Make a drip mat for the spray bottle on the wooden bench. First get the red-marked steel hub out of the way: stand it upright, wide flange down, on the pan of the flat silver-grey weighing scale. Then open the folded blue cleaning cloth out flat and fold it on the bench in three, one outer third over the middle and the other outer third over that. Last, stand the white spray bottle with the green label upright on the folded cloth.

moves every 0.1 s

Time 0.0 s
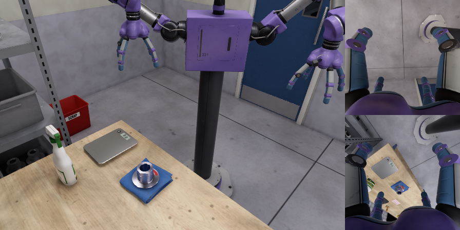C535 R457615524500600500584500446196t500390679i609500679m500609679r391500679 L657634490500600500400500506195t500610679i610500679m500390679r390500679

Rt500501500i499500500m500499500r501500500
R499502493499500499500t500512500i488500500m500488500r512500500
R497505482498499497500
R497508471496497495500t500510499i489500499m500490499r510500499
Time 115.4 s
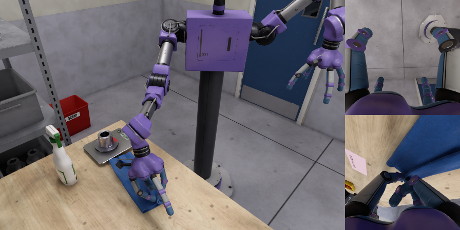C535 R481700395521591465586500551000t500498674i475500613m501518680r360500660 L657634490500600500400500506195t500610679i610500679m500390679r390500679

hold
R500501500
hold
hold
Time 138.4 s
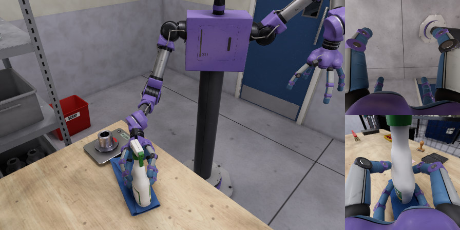C535 R468684403513528405429570510083t500449677i539505676m503551677r454496677 L657634490500600500400500506195t500610679i610500679m500390679r390500679

hold
Ri477479490m485482494
Rt500488500i497493498m499507500r502506498
Rt500478502i508500501m500513502r488500502
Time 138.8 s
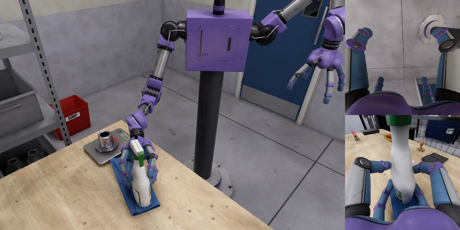C535 R468684403513528405429570510085t500446677i539505676m503551677r454496677 L657634490500600500400500506195t500610679i610500679m500390679r390500679

Rt500478502r487500503
Rt500477500i510504501m501513501r487499502
R500502500t500489499i512500502m499512500r488501501
Rt500497500i513497503m498512500r489502500
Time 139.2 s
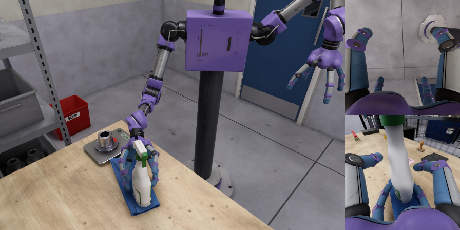C535 R468684403513528405429570510130t500418678i550506677m503568679r438496679 L657634490500600500400500506195t500610679i610500679m500390679r390500679

Ri513495502m498510500r489503500
Rt500502501i513496502r489502500
Ri512498500r491501499
Ri511499500r495501499
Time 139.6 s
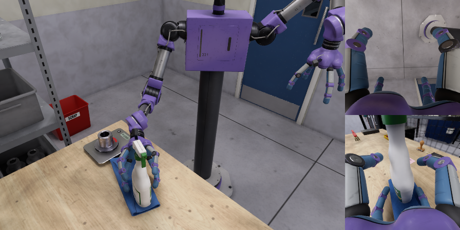C535 R468684403513528405429570510138t500420679i566500680m501577679r425499679 L657634490500600500400500506195t500610679i610500679m500390679r390500679

Ri510500499
Ri508500499m499500500
hold
R500499501
